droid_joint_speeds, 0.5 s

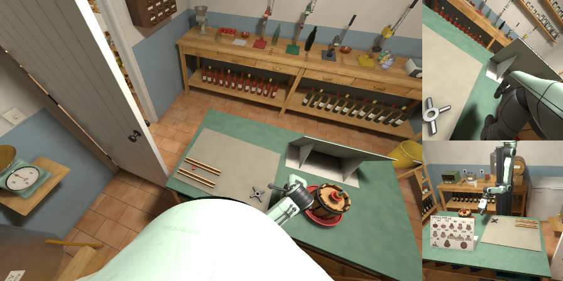R joints 54 0 109 10 -74 -21, 401 -368 129, -4 -5 -100, 83 -56 0, 28, tips 22 23 129, 22 89 131, 8 52 90, -13 48 79. Torso joints 843. Base. Camera 103 2 944, 59 2 -80, 3 -100 0

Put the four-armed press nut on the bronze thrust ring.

[-0.27, -0.32, -0.08, 0.16, 0.34, -0.15, 0.76, 0.000, 0.000, 0.000, 0.000, 0.000, 0.000, 0.000, 0.000, 0.000, 0.000, 0.000, 0.000, 0.000, 0.000, 0.000, 0.000]
